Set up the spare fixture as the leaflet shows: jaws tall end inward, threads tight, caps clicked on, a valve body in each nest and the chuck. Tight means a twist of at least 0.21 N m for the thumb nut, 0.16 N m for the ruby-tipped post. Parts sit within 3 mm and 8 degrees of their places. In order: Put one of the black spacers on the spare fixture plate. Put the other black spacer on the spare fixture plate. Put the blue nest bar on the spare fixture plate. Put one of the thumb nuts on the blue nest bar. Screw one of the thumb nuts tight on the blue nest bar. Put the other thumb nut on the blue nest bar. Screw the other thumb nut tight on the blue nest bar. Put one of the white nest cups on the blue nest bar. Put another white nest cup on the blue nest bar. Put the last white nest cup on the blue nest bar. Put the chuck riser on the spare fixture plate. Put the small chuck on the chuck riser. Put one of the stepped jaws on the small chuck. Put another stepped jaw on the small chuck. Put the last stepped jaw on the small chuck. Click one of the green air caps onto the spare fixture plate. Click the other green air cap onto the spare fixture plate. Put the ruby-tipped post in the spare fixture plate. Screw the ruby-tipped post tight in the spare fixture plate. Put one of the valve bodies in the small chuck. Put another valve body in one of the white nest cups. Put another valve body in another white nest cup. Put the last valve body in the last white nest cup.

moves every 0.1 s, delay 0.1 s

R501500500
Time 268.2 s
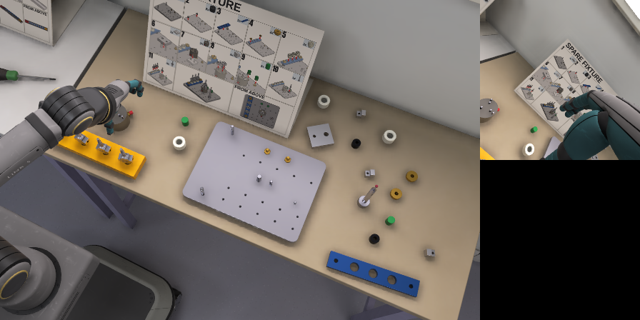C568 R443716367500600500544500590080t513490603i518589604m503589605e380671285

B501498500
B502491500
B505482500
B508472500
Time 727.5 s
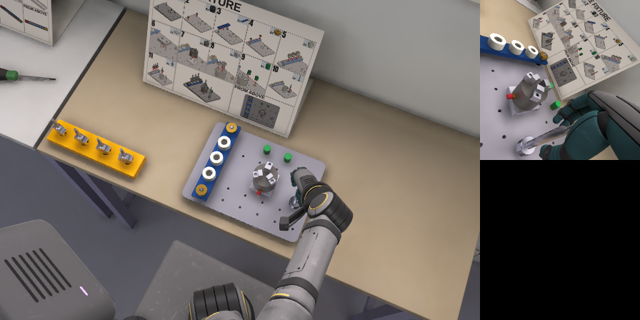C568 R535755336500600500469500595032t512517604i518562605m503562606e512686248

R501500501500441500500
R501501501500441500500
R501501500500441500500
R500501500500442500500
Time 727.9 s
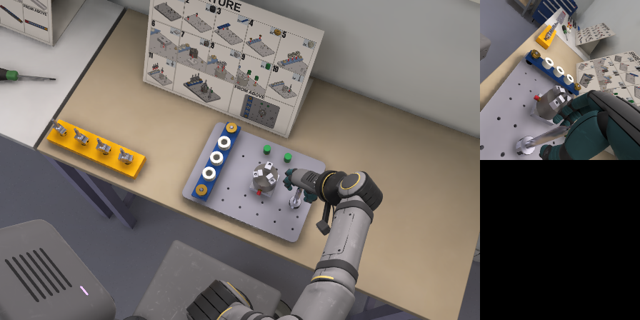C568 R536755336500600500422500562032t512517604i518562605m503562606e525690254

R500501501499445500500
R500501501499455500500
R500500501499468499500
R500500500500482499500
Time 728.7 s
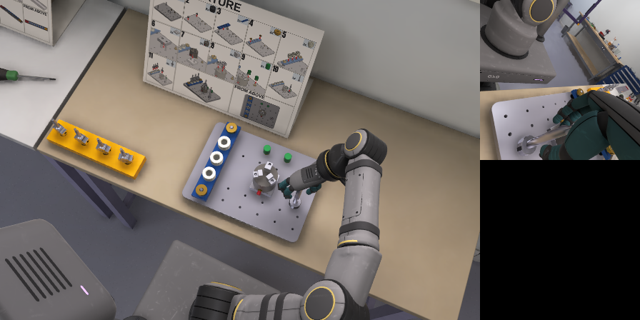C568 R536755336500600500401500489032t512517604i518562605m503562606e540699267

Rt500504501i500495500m501495500
R501498499
Rt500504500
Rt501507499i500495499m500497499
Rt500501500i500499500m500500499
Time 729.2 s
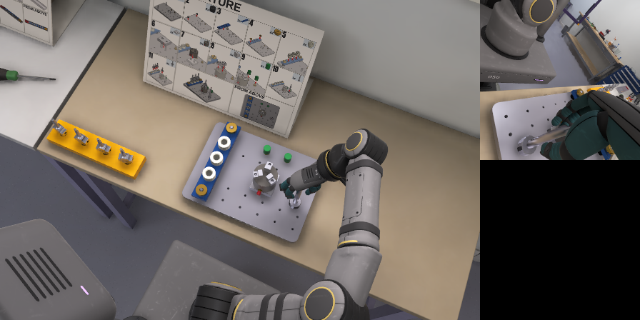C568 R536755336500600500401500489024t513521605i518557605m504557606e540699267

hold
hold
Rt501510500i500494500m500493501
Rm499493501
Ri500494500m500493500
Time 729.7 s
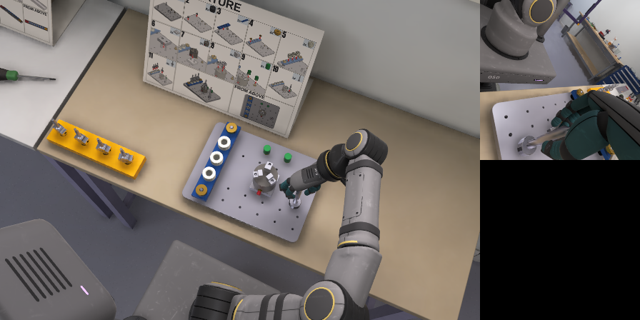C568 R536755335500600500401500489019t513524605i518555605m504556605e540699267

Ri500496500m500496500
Rt499505499
Rt499508498i499496499m500497499
Rt499511497i499495499m500496498
Rt499512496i499495499m500495498
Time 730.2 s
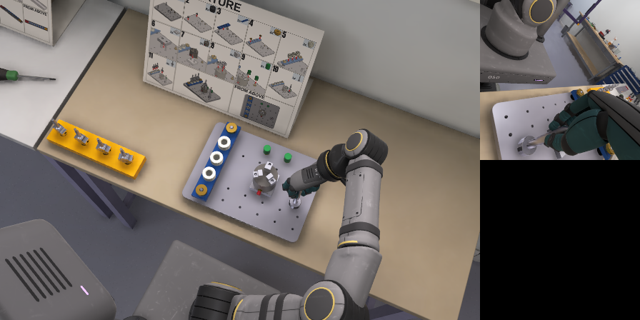C568 R536755335500600500401500489005t513531605i518549606m503549606e540699267

R500500501t499513495i499494498m500494497
Ri500493498m500493497
Rt499512495i500494497m501493496
hold
R500500501
hold
R500500500500502500500t497503500i500499501m500500501
R500500500500507500500t497504500m499499501
R500500500500513500500t497506499
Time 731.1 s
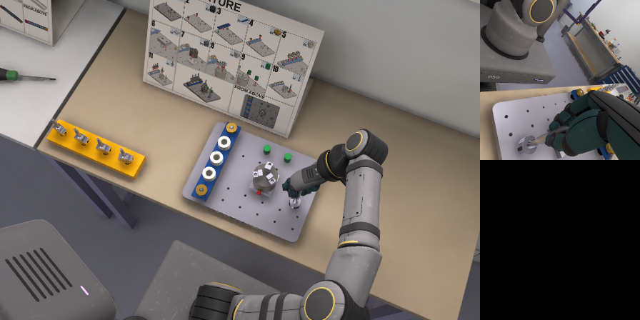C568 R536755335500600500401500490004t513531605i518549606m504548605e540699267

R500501501500519501500t497508498i499497499m499497500
R500501501500523500500t498510496i499498499m500496498
R499501501500525500500t498508496i499501499m501495497e485488485
R499501501500526500500
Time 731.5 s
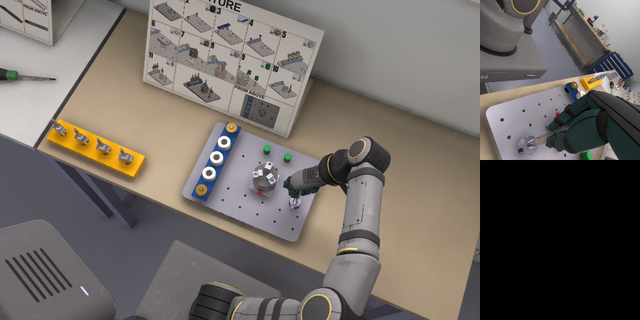C568 R536755335500600500401500511004t510532605i518549606m502549606e537696262

R499500501500526500500
R500500500500526501500
R499500500500525501500t500504499i501495499m501499499
R499500500500525500500t502506500i501493499
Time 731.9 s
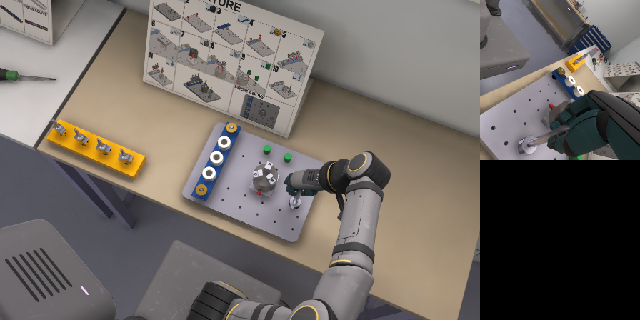C568 R536755335500600500407500536005t509532604i517551606m503548605e532693258

R499500500500525500500t503508499i501492498
R500500500500526500500t504510498i500492498
R500500500500526500500t505512497m500497499
R500500500500526500500t507514496i498494498m500495499
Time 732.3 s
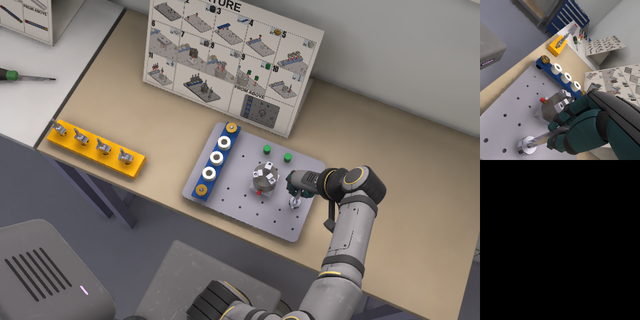C568 R536755335500600500420500561004t509531605i519547606m504549605e525690254

R499500500500525500500
R499500501500525500500
R499500501500525500500t505502499i498502500m499498499
R499500501500526500500t506501498i498505500m499498498
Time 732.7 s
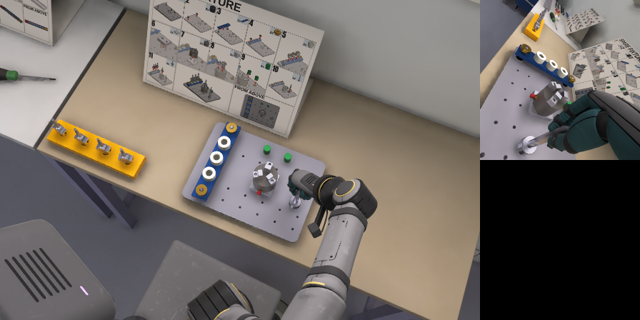C568 R535755335500600500444500583003t509532605i518547606m504549606e515687249

R500500501500526500500t506500498i498506500m500497497
R500500501500525500500t504504497
R500500501500525500500t503507497i501499499m501496497
R500500501501525500500t501509498i501496499m501496498
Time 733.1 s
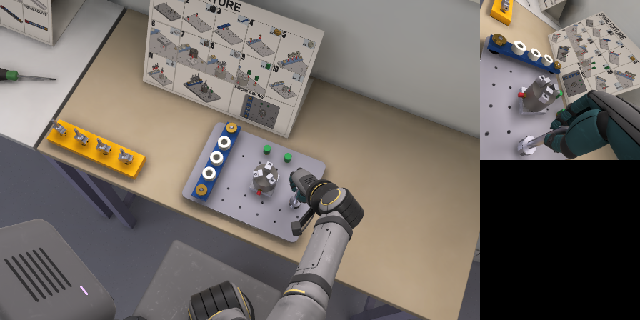C568 R535755336500600500470500595007t515531604i516553606m503548604e508685246

R500500501500526500500
R500500501500526500500i501497500m500500501
R500500501500526500500i501495500m500499502
R500500501500525500500i501494500m500497502
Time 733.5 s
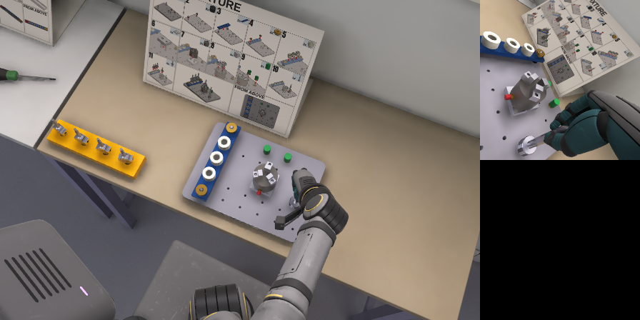C568 R535755336500600500495500600005t516532604i517550605m504549605e502684245

R500500502501525500500i500494500m500496501
R500501502500525500500i499492498m500494499
R500501502500526500500i499495498m500494496
R500501501500526500500
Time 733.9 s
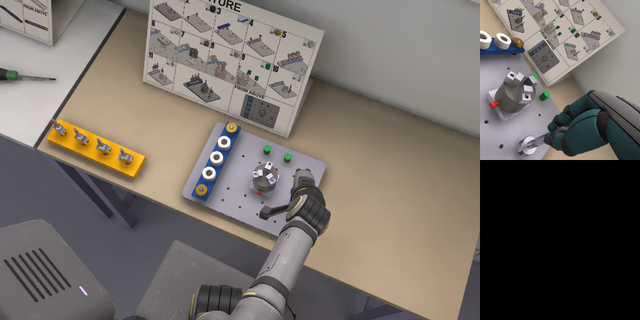C568 R535755336500600500523500597003t515532604i519547606m503549608e494683246

R501501500500526500500
R501500500500525500500
R501500501500525501500
R501500501500525501500
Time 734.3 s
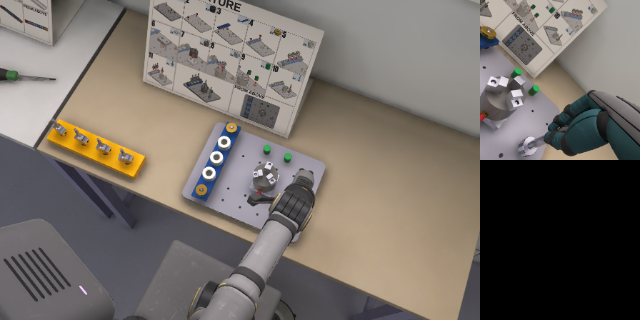C568 R535755336501600500553500585001t516533604i518546605m503549606e483683250

R501500500500526500500
R501500500500526500500
R501500500500526500500
R502500500500526500500i499503500m501499499
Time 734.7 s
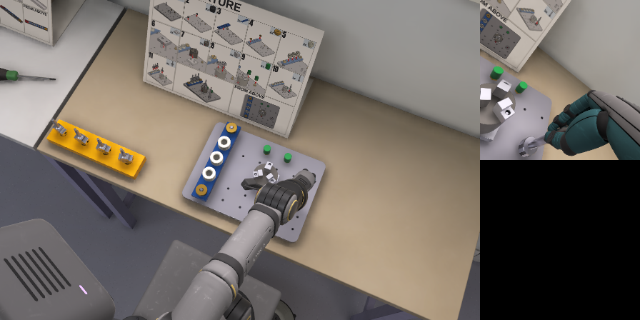C568 R535755336500600500572500569001t516533604i518545605m503549606e478682254

R502500500500526500500i499506500m501498498
R502499500500526500500i498506500m501496497
R502499500500526500500i498505500m501494496
R502499501500526500500i499502500m500492496
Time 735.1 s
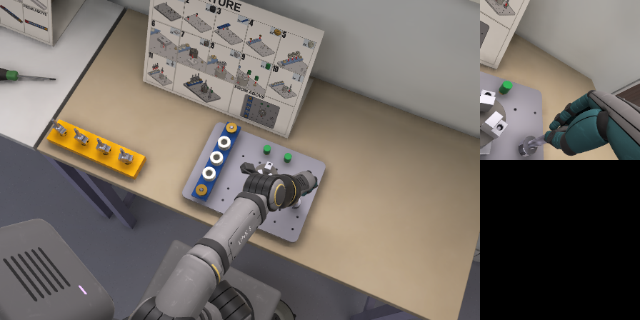C568 R535755336500600500589500545004t517534604i517550605m504550606e473682259

R501500501500526500500i501498500m500491496
R501500501500525500500
R501500501500525500500
R501500502500525500500
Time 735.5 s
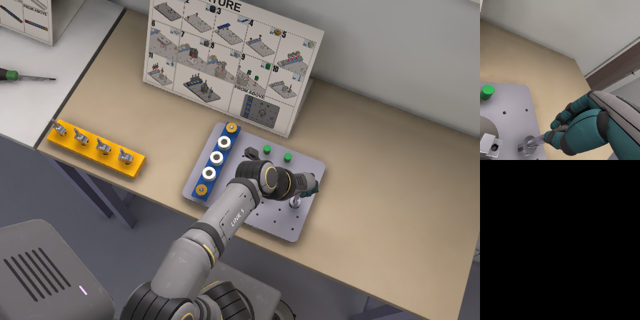C568 R535755336500600500598500518004t517533604i517551606m504548605e473682265

R501500502500526500500
R501500501500526500500
R502500501500526500500i500496500m500500501
R502500501500525500500i501493499
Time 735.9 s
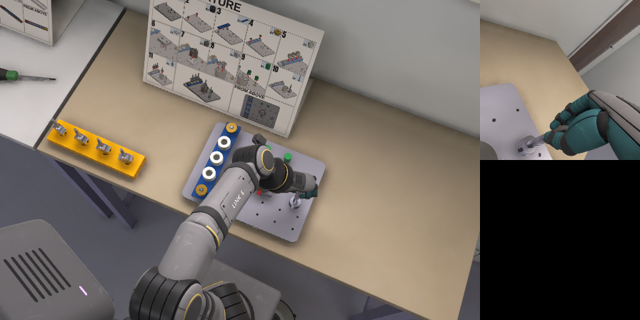C568 R535755336500600500599500489004t516533604i517551606m504548605e476680271

R502500501500525500500m500500502
R502500501500525500500i500491498m500498501
R502500501500526500500i499492498m500496500
R502500500500526500500i498494497m500494497
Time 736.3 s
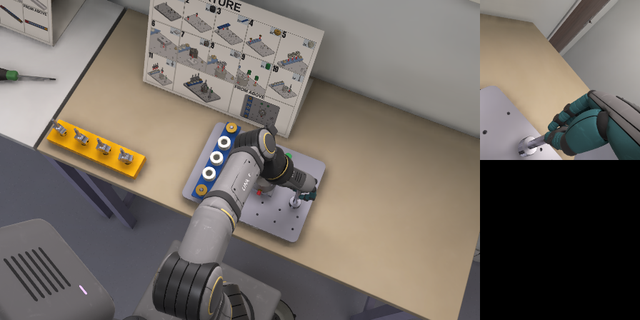C568 R536755337500600500591500458002t516533604i519546606m503550607e488679277

R501500500500526500500
R501500499500525500500
R500499499500525500500i500504501m501499498
R500499499500525501500i501507502m501498497
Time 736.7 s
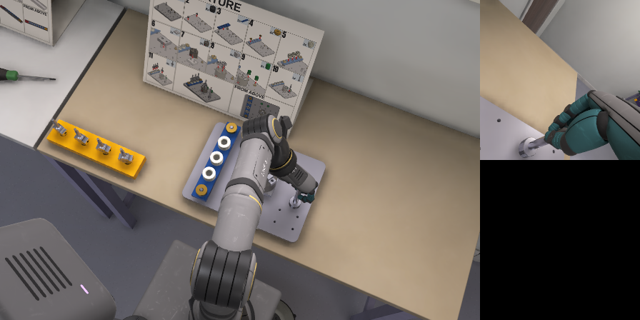C568 R536755337501600500577500437001t516534604i517544604m503549607e498679280

R500500499500526501500i501510502
R500500499500526501500i501508501m501494496
R501500500500526500500i500501500m500492497
R501500500500524500500i500495499m500490497
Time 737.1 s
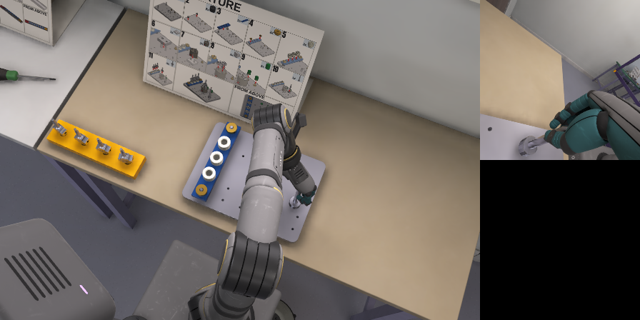C568 R536755337500600500556500417005t517534604i518554606m504550605e507681284

R501500500500521500500
R501500500500515500500
R501500500
Ri499498500m500499500
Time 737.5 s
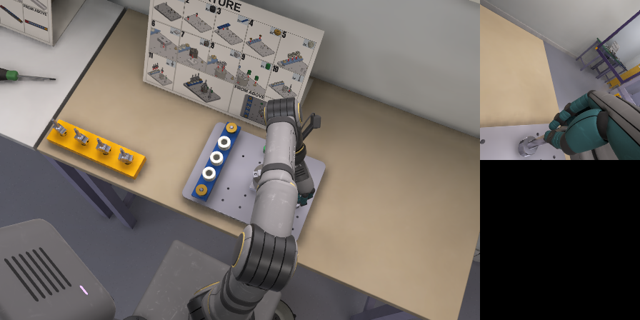C568 R536755337500600500534500406003t517533604i518549606m504548605e512684287

R501500500500501500500
Rm500498499
Ri500497499m500496498
R500500500m500495497
Ri500496498m500494497
Rt500503499i500499499m500497499
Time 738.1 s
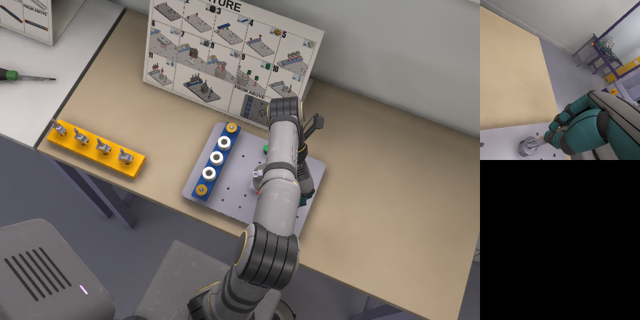C568 R536755337500600500531500405002t517533604i518548605m503549605e513684287

Rt499500500i500501501m500501501
Rt500499500i500502501
Rt500498500i500502500m500502500
Rt500498500i500503500m500503500
Rt500497500i500503500m500503500
Rt498491501i500508500m501508500
Rt497487500i500510499m501510499
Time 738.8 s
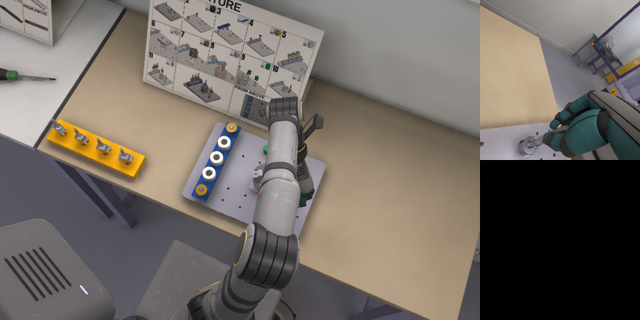C568 R536755337500600500531500405012t517529604i518553606m503554606e513684287

Rt497489500
Rt497493500
Rm500501500
hold
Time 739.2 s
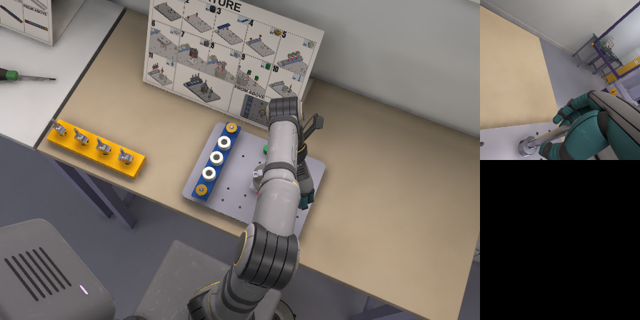C568 R536755337500600500531500405031t513518605i518561605m504562605e513684287

R500500499500496500500
R500499498500489500500
R499499498500477500500
R499499498500462500500
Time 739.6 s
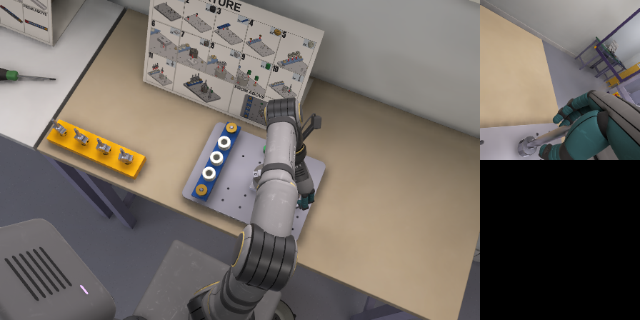C568 R536755336500600500541500409032t513517605i518562605m504562605e510683286

R500499499500451500500
R500499499500445500500
R500500500500443500500e421496472
R500500500500442500500
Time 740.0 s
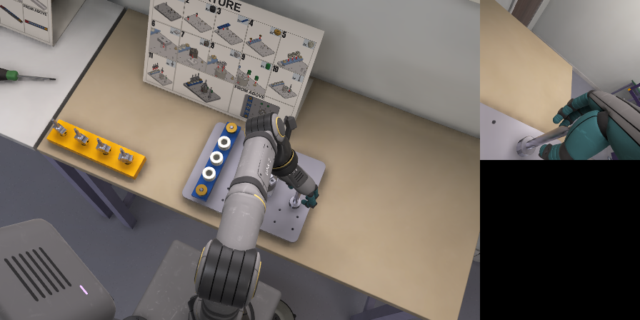C568 R536755336500600501579501439032t513517605i518562605m504562605e498679280

R501499500500442499500
R501498500500442499500
R501498501500441499500
R501499501500441500500
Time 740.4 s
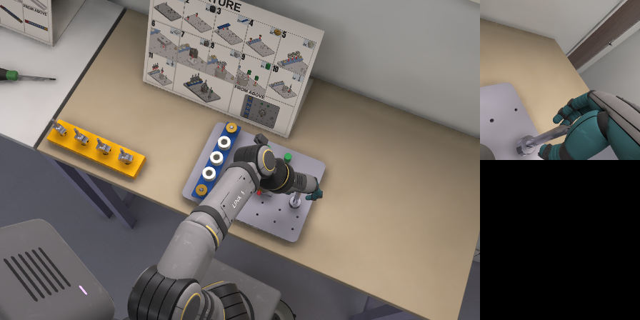C568 R535755336500600500600500499032t513517605i518562605m504562605e475681270

R501499501500441500500
R502500500501442500500
R502500500501442500500
R502500500501442499500
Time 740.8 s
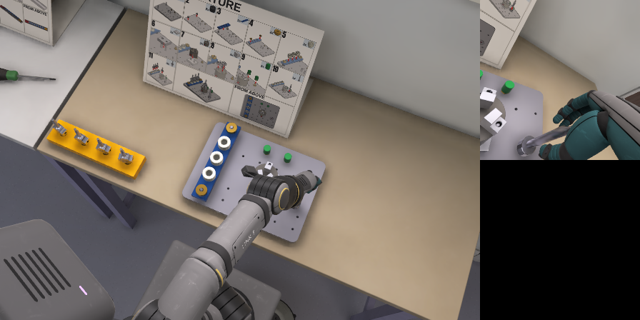C568 R535755336499600500575500566032t513517605i518562605m504562605e477683254

R502500500500442499500
R502501500500442499500
R502501500500442500500
R502501500500441500500
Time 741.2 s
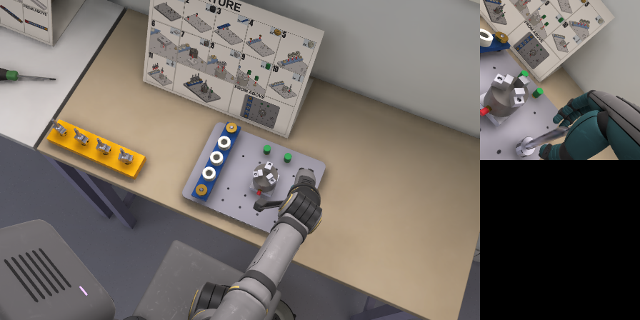C568 R535754336500600500520500598032t513517605i518562605m504562605e494683247

R501501500500441500500e552503510
R501501500500441500500
R501501500500442500500e545503526
R501500501500442500500
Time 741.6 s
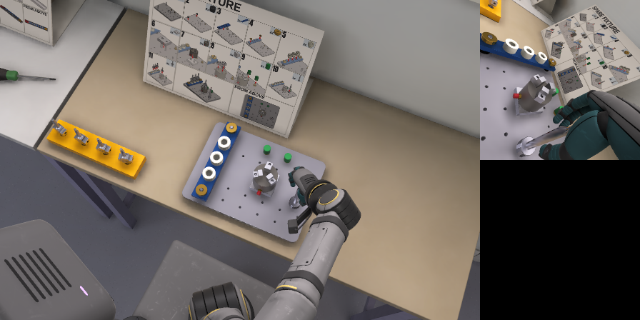C568 R535755336500600500463500593032t513517605i518562605m504562605e506684249

R501500501500442500500
R501500501500442500500
R501501500500442500500
R500501500500442500500
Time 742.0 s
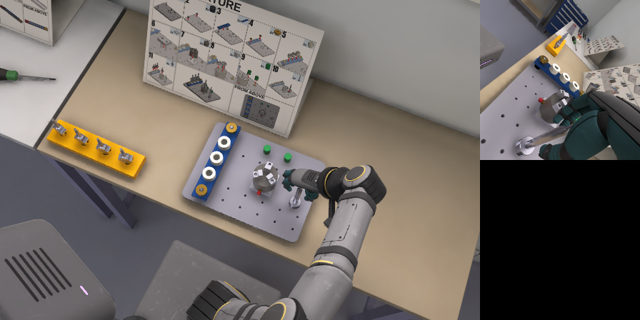C568 R536754336500600500414499551032t513517605i518562605m504562605e521686258

R500501500500448499500
R500501501499458499500
R500500501499473499500
R500500501499485500500
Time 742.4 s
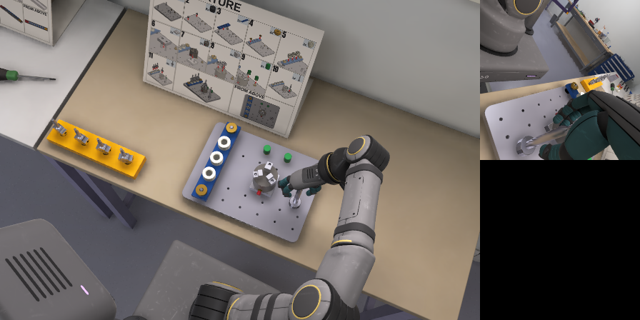C568 R536755336500600500400500497032t513517605i518562605m504562605e535694266

hold
hold
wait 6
Rt500503500i500499500m500498500
Rt500506500i500496500m500495500
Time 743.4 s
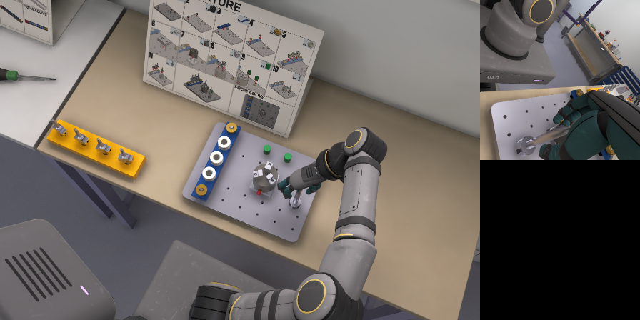C568 R536755336500600500401500489032t513517605i518562605m504562605e537696269

hold
Rt500505500i500496500m500495500
Rt500504500i500496500m500495500
Rt500504500i500496500m500495500
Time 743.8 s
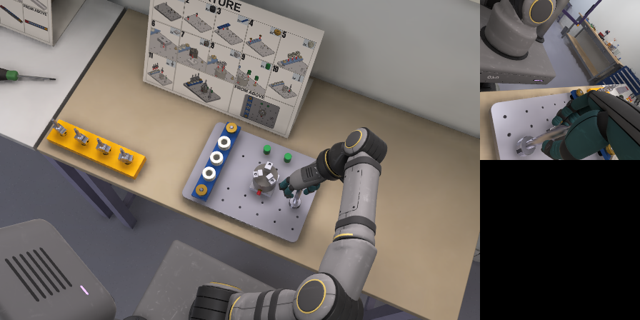C568 R536755336500600500401500489019t513524605i518557605m504555605e537696269

Rt500505500i500496500m500495500
Rt500505500i500496500m500495500
Rt500505500i500496500m500495500
Ri500496500m500495500
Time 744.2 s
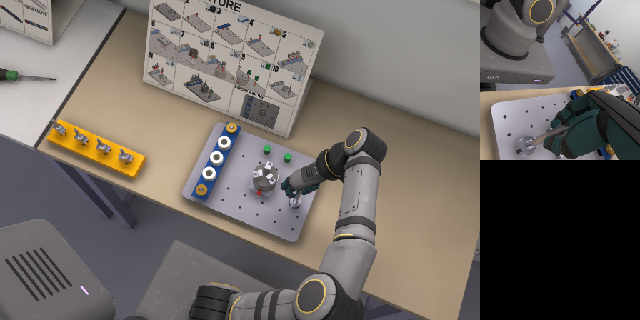C568 R536755336500600500401500489010t513528605i518552605m504550605e537696269

Rt499500500i500496500m500495500
Ri500496500m500495500
Rt500506498i500499499m500499499
R501500500t501515495i499495498m500498498
Rt502522492i499490496m500496497
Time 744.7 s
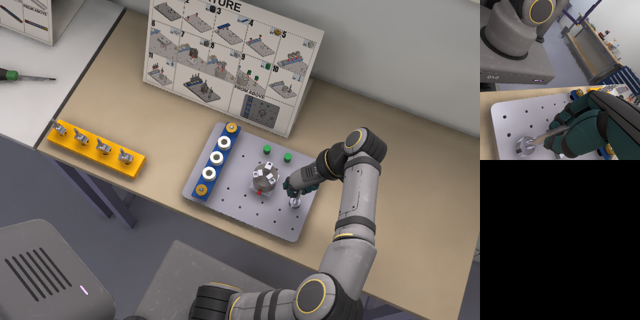C568 R536755336500600500401500489006t513529605i518549605m504545605e537696269

Rt503523491i499487495m500494497
R500500500500501500500
R499500500500507500500m501494497
R499500500500515500500i499487494
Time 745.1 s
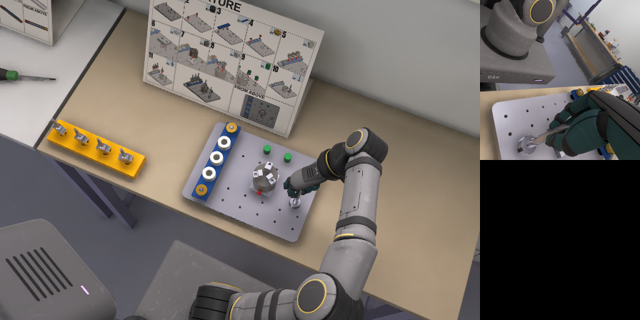C568 R536755336500600500401500489002t512532604i518549605m503545605e537696269

R499500500500526500500
R499500500500535500500e477483480
R499500500500541500500
R499500500500544500500
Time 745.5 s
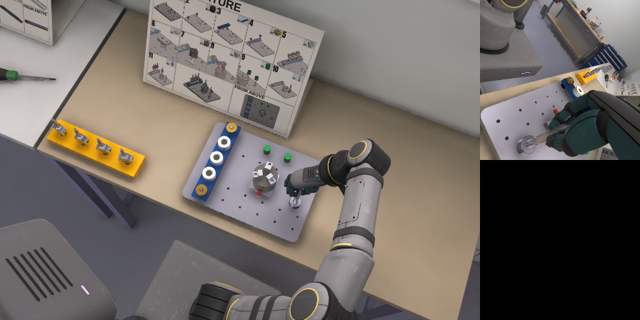C568 R536755336500600500402500518002t512532604i519548604m504545605e534693265

R500500500500544500500
R500500500500545500500
R500500501500545500500
R500500501500545500500t506521490i498488495
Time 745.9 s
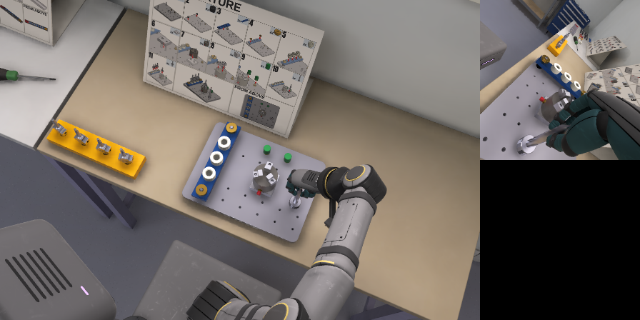C568 R536755336500600500422500562002t511532604i519548604m504545605e522687258

R500500501500544501500
R500500501500544501500
R500500501500544501500
R500500501500545500500
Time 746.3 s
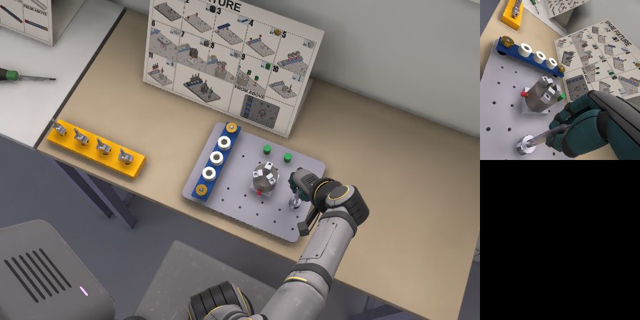C568 R536755336500600500461500592002t512532604i518548605m504545605e509683252

R500500501500545500500
R500499501500545500500
R500499501500544500500
R500499502500544500500
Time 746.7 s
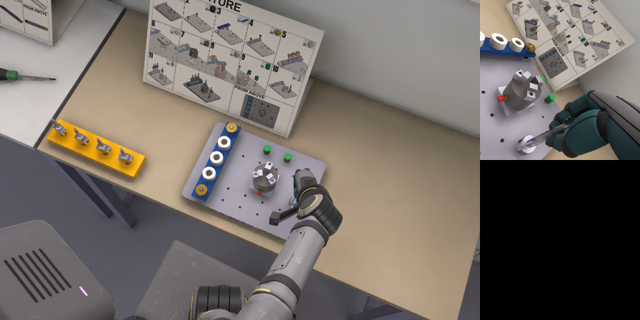C568 R536755336500600500510500599002t512532604i518549605m504545605e498683247

R500499502500544500500
R500499502501544499500
R501499502500544499500
R501499502500544499500
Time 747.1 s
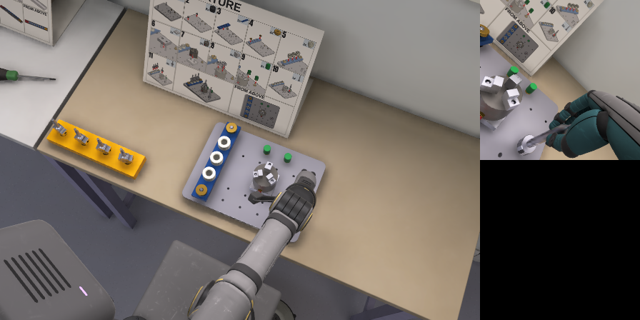C568 R535755336500600500561500579002t512532604i518549605m504545605e481682252

R501499502500545500500
R501499502500545500500
R501499502500545500500
R501499501500545499500t506521491
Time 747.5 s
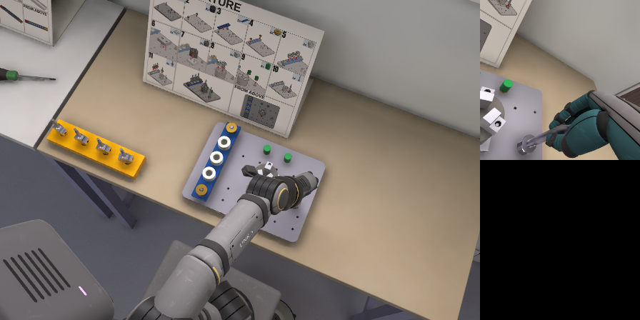C568 R535755336499600500589501546002t512532604i518549605m504544605e473683259

R502499501500545499500
R502499501500545499500
R502499501500544500500
R502499501500544500500
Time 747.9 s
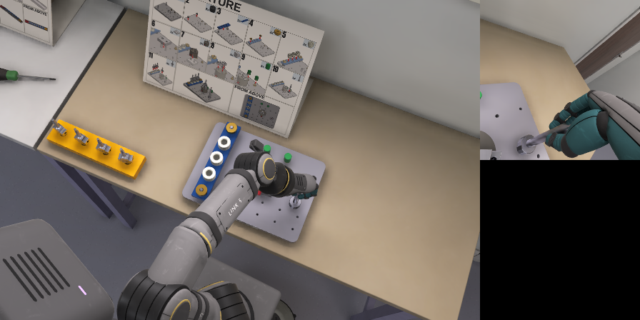C568 R535755336500600500600500497002t513532604i518549605m504544604e472682269

R502499501500544500500
R502499501500545500500
R502499500500545499500
R502499500500545499500
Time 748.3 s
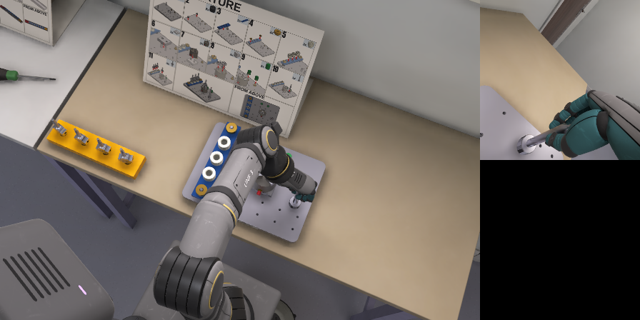C568 R535755336499600500587501450002t513532604i518549605m504544604e484679277

R502499500500545499500
R502499500499544500500
R502499500499539500500
R502499500499531500500
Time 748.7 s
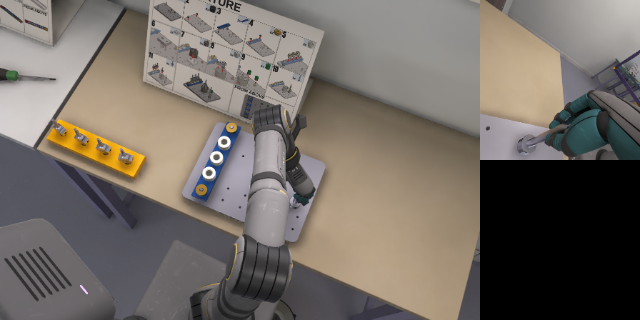C568 R535755336500600501552501415002t514532604i518549605m504544604e509682282

R502499499499520500500i498486494m500496498
hold
hold
hold
